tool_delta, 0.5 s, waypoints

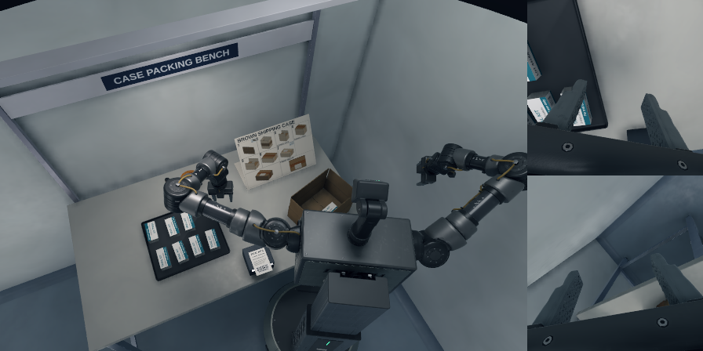R 733 1351 911, 4 93 37, -9 37 -92, 80. L -167 1476 843, 4 100 -4, 100 -4 2, 64. Base. Camera 1649, 1 83 55, 100 -2 0

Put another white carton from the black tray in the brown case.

R500500500 L493304520504506459500
